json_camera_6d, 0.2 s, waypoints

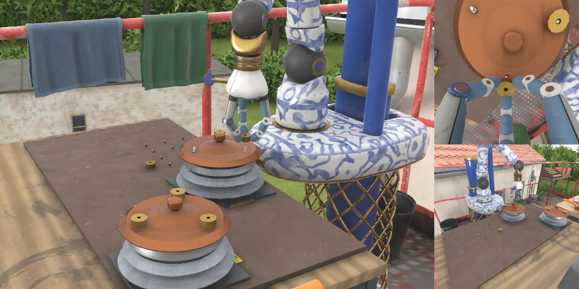R 63 -23 1172, -1 93 37, 80 -22 57, 21, tips 0 -19 146, 16 9 146, -16 9 146. Base. Camera 1361, 0 -93 -36
{"arm": {"position": [0.063, -0.023, 1.172], "rotation": [-0.606, -0.300, 0.737, 0.795, -0.217, 0.566], "gripper": 0.021, "thumb": [0.000, -0.019, 0.146], "index": [0.016, 0.009, 0.146], "middle": [-0.016, 0.009, 0.146]}, "base": [0.000, 0.000, 0.000]}

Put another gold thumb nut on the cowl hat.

{"arm": {"position": [0.063, -0.022, 1.173], "rotation": [-0.603, -0.300, 0.739, 0.798, -0.215, 0.564], "gripper": 0.007, "thumb": [0.000, -0.007, 0.141], "index": [0.001, 0.000, 0.138], "middle": [-0.001, -0.001, 0.138]}, "base": [0.000, 0.000, 0.000]}
